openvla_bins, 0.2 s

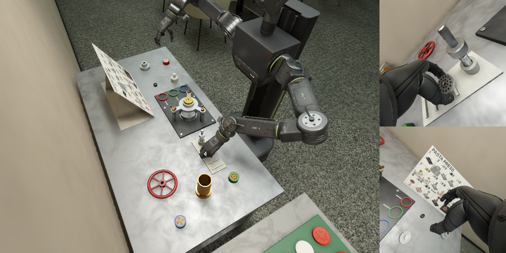R -126 -437 1108, 0 60 80, -88 38 -29, 58, tips 12 4 105, 20 75 106, 5 75 106, -8 34 55, -18 33 50. L 90 124 1023, 0 61 80, 88 -38 29, 47, tips 13 -11 104, 19 -69 106, 5 -72 106, -8 -34 55, -18 -33 50. Base. Camera 916, 0 -60 -80

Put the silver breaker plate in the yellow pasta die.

128 128 128 128 128 128 185 128 128 128 128 128 128 128 128 128 128 128 128 128 128 128 128 128 128 128 128 128 87 129 122 128 128 131 127 128 131 128 128 128 127 129 128 127 128 128 128
